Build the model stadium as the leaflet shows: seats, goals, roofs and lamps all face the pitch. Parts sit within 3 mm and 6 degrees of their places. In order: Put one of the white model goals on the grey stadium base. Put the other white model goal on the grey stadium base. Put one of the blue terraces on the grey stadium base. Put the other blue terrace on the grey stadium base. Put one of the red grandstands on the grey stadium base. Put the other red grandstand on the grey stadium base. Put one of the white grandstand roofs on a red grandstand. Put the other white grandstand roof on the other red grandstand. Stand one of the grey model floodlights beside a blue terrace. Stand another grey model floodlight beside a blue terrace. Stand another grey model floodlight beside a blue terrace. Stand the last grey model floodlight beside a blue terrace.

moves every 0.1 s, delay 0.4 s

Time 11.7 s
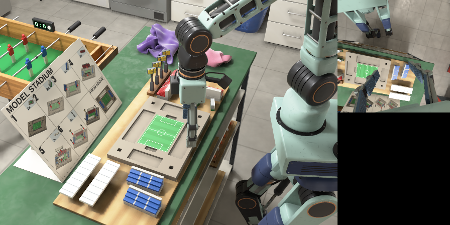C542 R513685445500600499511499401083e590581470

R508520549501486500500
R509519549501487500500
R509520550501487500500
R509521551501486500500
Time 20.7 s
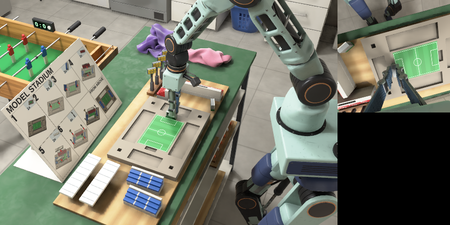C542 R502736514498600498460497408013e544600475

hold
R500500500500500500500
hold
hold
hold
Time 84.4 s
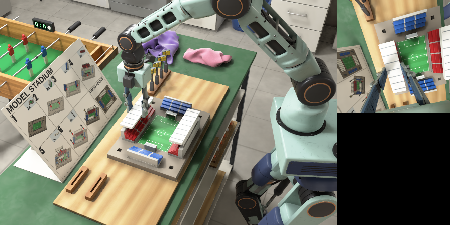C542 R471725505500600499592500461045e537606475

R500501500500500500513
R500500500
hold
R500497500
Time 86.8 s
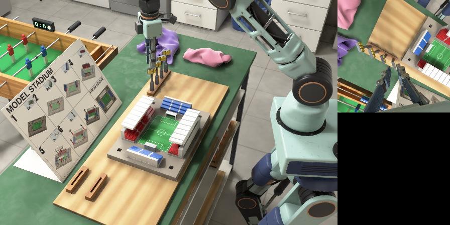C542 R481711556500600499536499407021e536611495

hold
hold
hold
R501507499
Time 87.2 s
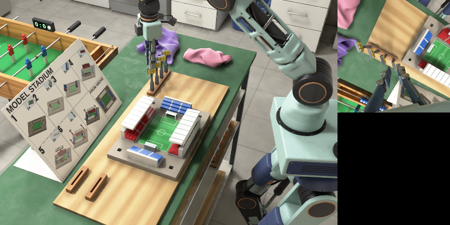C542 R481712556500600500536500407021e535611495

R501514498
R501516499
R501513499
R500507500
R500502500500499500500
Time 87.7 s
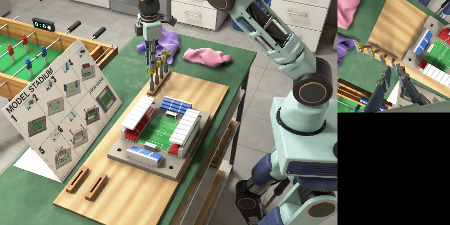C542 R481714556500600500536500407021e535612495

hold
hold
R500500500500500500479
hold
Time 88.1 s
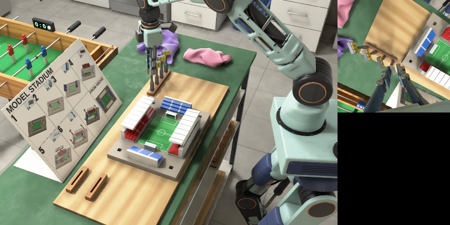C542 R481718556500600500536500407021e534613495

hold
hold
hold
hold
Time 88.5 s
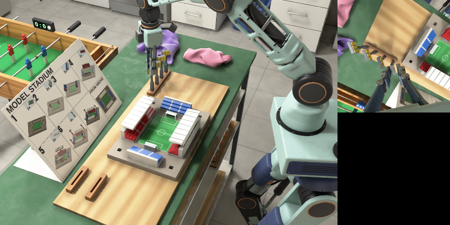C542 R482718556500600500536500407015e534613495

R500499500
R500493500
R500486498
R501479486503500501500
R502477472506500502500
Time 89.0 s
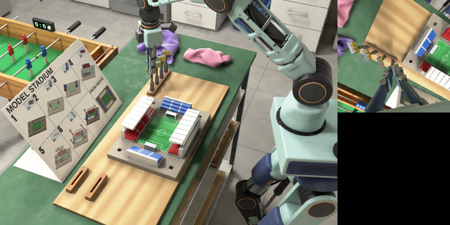C542 R482718556500600500536500407009e534613495

R505481458510500503500
R507490452511500504500
R507498455510500503500e523479456
R505504464507500502500e514489467
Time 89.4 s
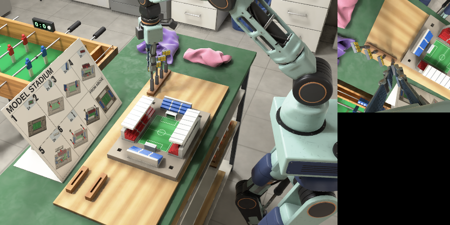C542 R482712552498600502536503407009e539605488

R502509479504500501500
R501511493
R500509499
R500505500
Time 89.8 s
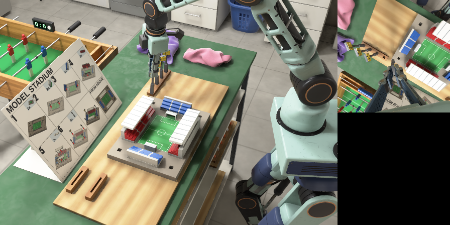C542 R485708532492598518536519409009e549595470

R500502500
hold
R500501500
hold
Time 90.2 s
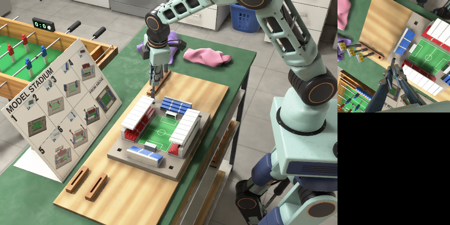C542 R485712529492598520536522409009e548596469

hold
hold
R500501500
R500504501
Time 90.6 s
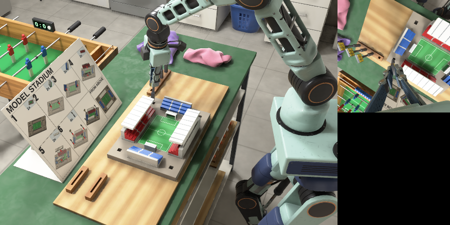C542 R485712529492598520536522409009e548596469

R500505501499499499500
R501505501
R501504500
R502503498
R501503497
R501502497498500499500
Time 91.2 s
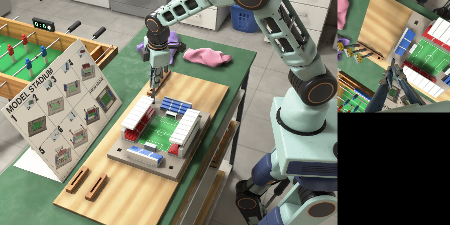C542 R485714529492598519537521409009e547597470

R500502499496500498500
R499502502494500498500
R498501504494500498500
R498500504495500498500
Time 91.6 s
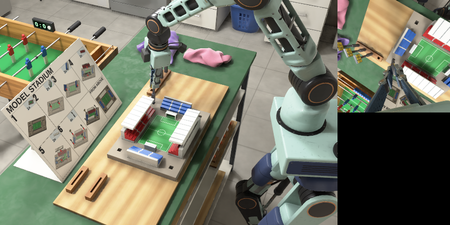C542 R486714529492598520537521409009e548597469

R498501504496500498500
R498501504495500499500
R498501505495500499500
R498500505495500499500
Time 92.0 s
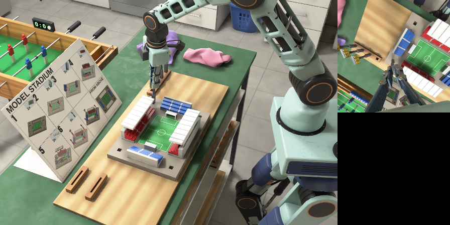C542 R485715530495599513537514408009e545599474

R498500504496500498500
R498500504496500499500
R498500505496500499500
R498501505496500499500
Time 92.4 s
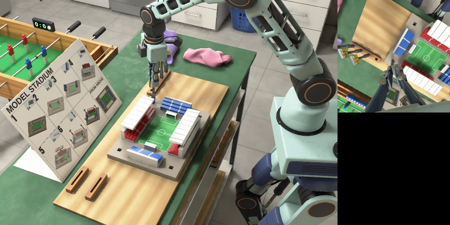C542 R484715532498600506537506407009e542601478

R498503503
R499505502
R500506500
R500506500
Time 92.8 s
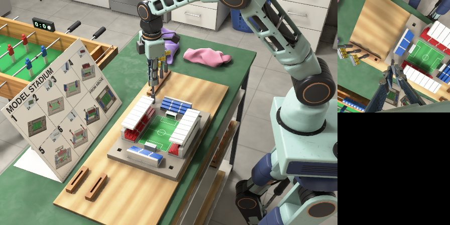C542 R483715534500600500537500407009e540603483

hold
hold
R500500500
hold
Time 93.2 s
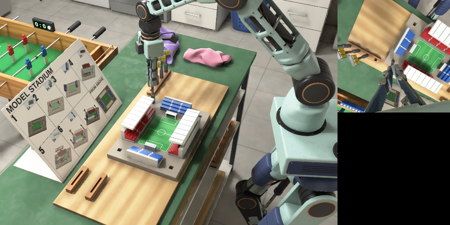C542 R483717535500600499537499407009e539604483

hold
hold
R500500500500500500524
hold
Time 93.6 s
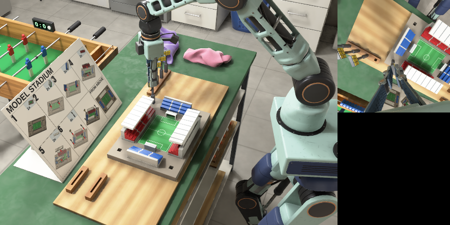C542 R483717535500600499537499407009e539604483

hold
hold
hold
hold
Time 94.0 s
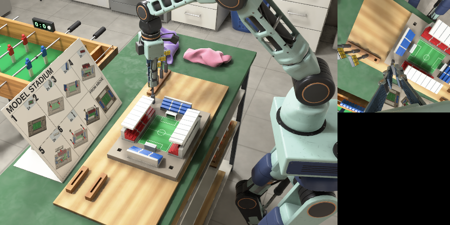C542 R483717535500600499537499407019e539604483

R500499500
R500494501
R501487504
R502479512
R503477523500501500488
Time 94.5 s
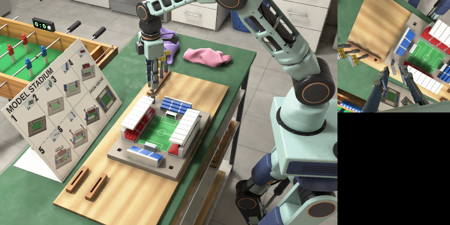C542 R483717535500600499537499407033e539604483

R504484537
R504493546
R504496549
R504499544501501500500
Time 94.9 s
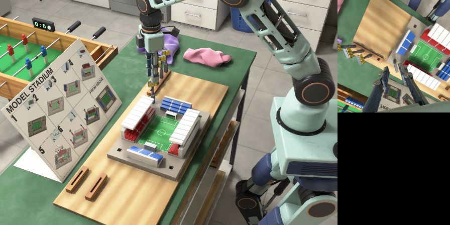C542 R484709540500600499537499407033e541603485

R504505534
R502509523
R501510511e495507505
R501509502e496503498
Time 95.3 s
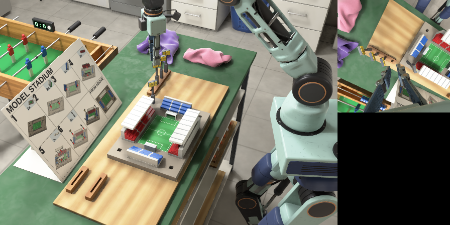C542 R485707560500600499536499407021e539608497

R500505499
R500503500
hold
R500501500
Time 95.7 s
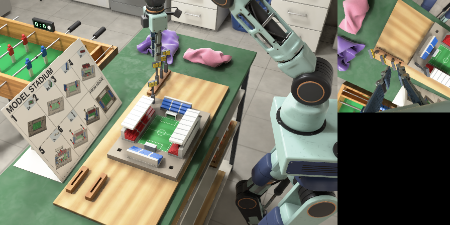C542 R486711566500600499536499407021e537612501

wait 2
R499504500
R499508500500499501500
R499513500
R500515500
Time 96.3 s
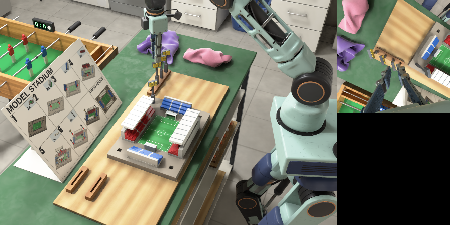C542 R486711566500600500536499407021e536612501

R499513500
R499508500
R500503500
R501501500500500500479
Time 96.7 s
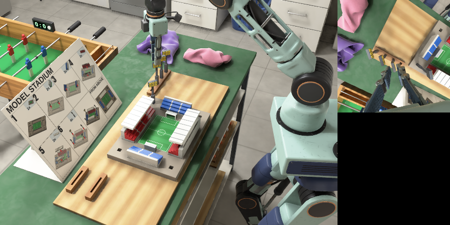C542 R486716566499600499537500407021e535614502

hold
hold
hold
R500500500
